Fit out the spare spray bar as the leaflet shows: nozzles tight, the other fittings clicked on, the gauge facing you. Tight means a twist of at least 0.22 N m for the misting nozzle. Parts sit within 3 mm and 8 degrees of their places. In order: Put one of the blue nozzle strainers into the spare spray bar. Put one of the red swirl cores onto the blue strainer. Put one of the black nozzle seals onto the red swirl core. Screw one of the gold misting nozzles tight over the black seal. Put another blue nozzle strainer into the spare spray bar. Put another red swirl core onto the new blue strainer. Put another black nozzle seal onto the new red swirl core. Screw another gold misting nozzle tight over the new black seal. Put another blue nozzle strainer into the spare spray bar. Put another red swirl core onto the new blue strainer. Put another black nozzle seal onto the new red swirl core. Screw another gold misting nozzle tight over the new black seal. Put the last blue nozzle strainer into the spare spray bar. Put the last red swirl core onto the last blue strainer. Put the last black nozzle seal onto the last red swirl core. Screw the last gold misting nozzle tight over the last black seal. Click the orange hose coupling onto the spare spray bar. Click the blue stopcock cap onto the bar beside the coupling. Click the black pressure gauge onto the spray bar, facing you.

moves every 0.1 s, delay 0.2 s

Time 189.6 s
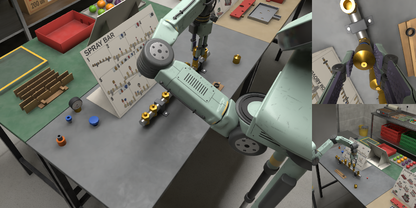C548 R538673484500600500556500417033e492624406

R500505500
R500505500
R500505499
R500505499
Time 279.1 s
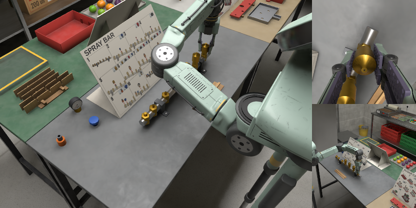C548 R551683501500600500597500476032e501644429

R500500500500516499500
R500500500500512499500
R500500500500505500500
hold
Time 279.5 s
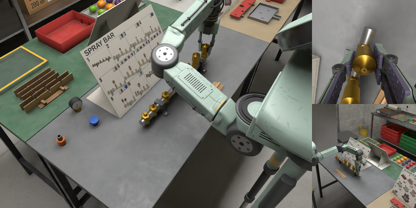C548 R551683501501600500593499464033e501646430

hold
R500500500500501500515
hold
hold
hold
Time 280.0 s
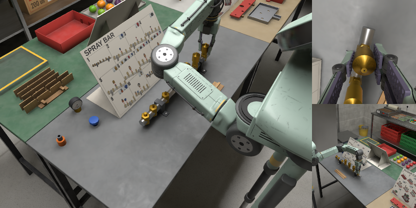C548 R551683501501600500593499462035e501646430

hold
hold
R500495500500500500489
R500485499e502487498
